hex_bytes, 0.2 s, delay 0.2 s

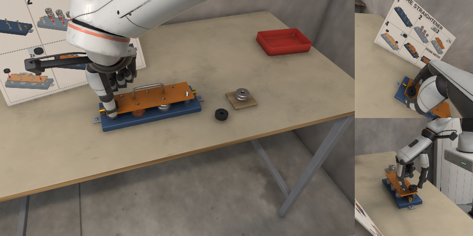R -167 435 475, 0 100 -1, -27 1 96, 22, tips 22 36 176, 22 98 178, 9 61 104, -14 58 91, -31 56 82. Camera 507, 0 72 70, 100 0 0

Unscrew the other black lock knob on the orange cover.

804800804804801964D5580080080080080080080080080080080080080A7FA811
